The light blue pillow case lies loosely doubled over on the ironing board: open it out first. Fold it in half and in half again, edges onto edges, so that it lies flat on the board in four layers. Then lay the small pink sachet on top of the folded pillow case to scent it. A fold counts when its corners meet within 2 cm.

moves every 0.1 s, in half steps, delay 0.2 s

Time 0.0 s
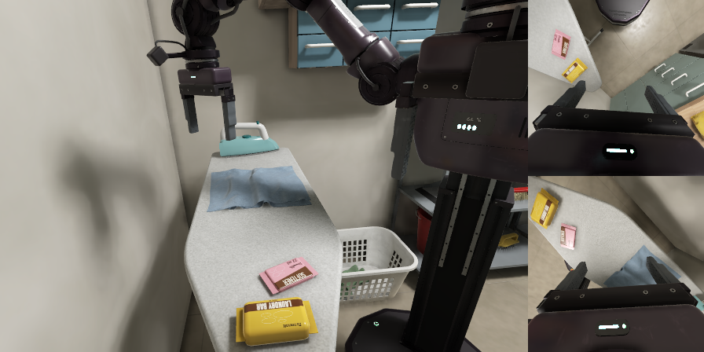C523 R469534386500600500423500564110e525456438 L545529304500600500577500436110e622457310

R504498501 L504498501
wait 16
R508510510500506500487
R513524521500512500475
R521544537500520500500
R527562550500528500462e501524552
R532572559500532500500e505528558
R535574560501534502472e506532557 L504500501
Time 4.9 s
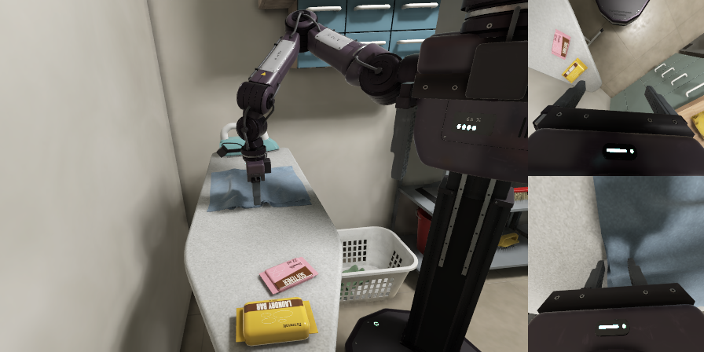C523 R489593423500600500491500600042e528479470 L545529304500600500577500436110e622457310

R503502501
R504502501
R504502501
R503502501
R503502501
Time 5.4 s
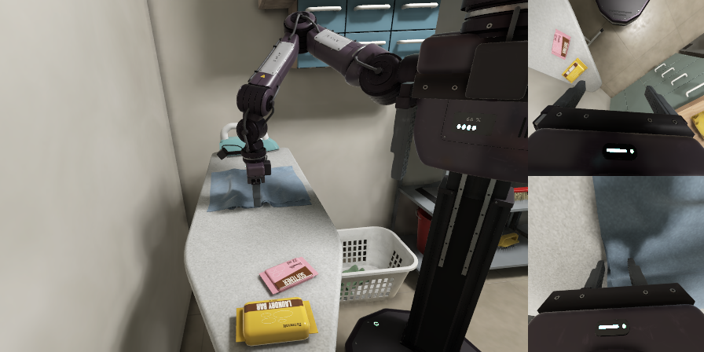C523 R489594423500600499491501600042e527480470 L545529304500600500577500436110e622457310

R502504499
R502504499
R502502499
R503502501
R503502501
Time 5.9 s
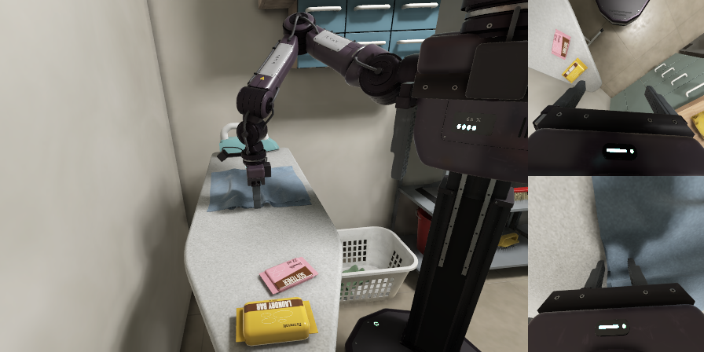C523 R489596423500600500491501600042e527481470 L545529304500600500577500436110e622457310

R504502501
R503504501
R503506501
R503498501500500500500
hold
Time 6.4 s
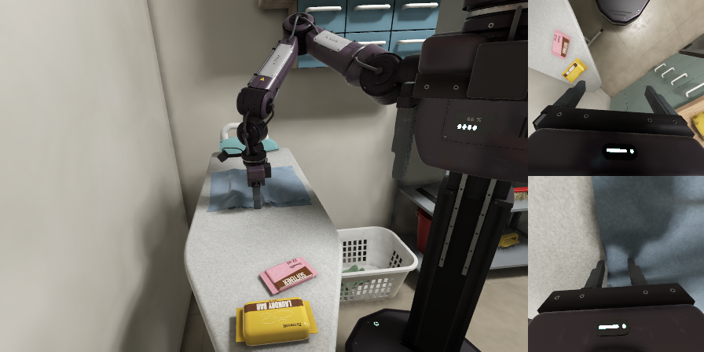C523 R489596423500600500491500600042e526481470 L545529304500600500577500436110e622457310

hold
hold
hold
hold
R504500499500500500497 L503500501500506500496
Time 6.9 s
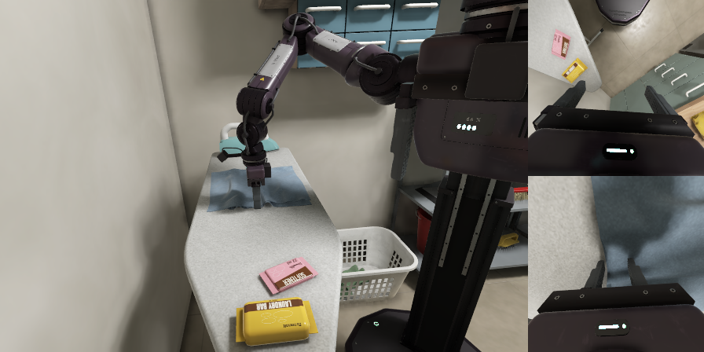C523 R489596423500600500491500600042e526481470 L545529304500600500577500436110e622457310

R504502501500500500488 L503500503500512500492e497496509
R503502503 L504502505500520500500
R504504505500500500479 L503504508500528500487
R504504505 L501506510500532500500
R504504505498500501490 L501506508500534500496
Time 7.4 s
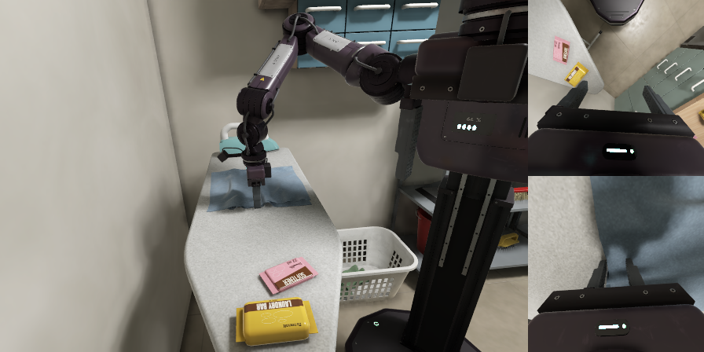C523 R489596423500600500491500600028e526481470 L545530305500600500569500427097e622456311

R503504508 L501506508501536502500
R503504508499500498494 L503504508501534502496
R503504509 L503504508500534500500e498492513
R503504509 L501506508500534500496e497492516
R502504512 L499506511500534500500
